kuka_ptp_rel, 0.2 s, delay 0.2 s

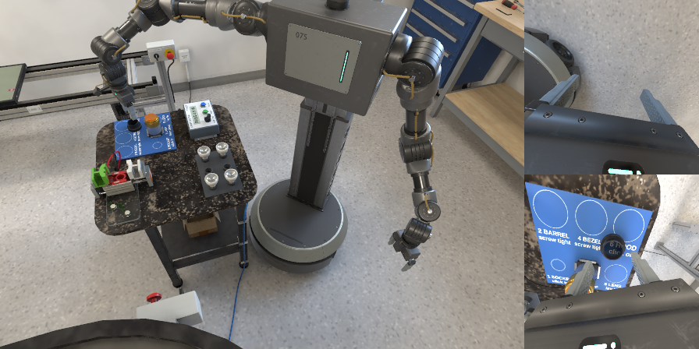R joints 26 87 -55 71 -62 7 95, 286 -742 850, 0 1 -100, -35 -94 -1, 67. L joints -18 14 30 66 -35 -51 -47, 180 490 519, 0 0 -100, 77 64 0, 110. Torso joints 788. Base. Camera 968 245 1730, -57 -29 -77, -47 88 2

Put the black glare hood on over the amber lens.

R: PTP_REL {A1 -0.07, A2 -0.26, A3 -0.03, A4 -0.35, A5 0.12, A6 -0.03, A7 -0.18}
